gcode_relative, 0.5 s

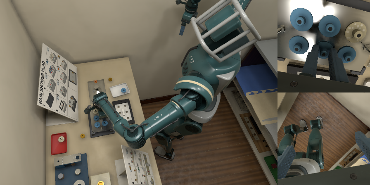R 249 -251 347, 0 0 -100, 0 -100 0, 110. L 456 378 51, 1 0 -100, 65 -76 1, 19. Base. Camera 90 779 1195, 19 -48 -85, -89 -46 6

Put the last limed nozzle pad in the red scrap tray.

T2 G91 G1 X11.1 Y-0.6 Z38.9 A0.0 B0.0 C0.0 S40.5
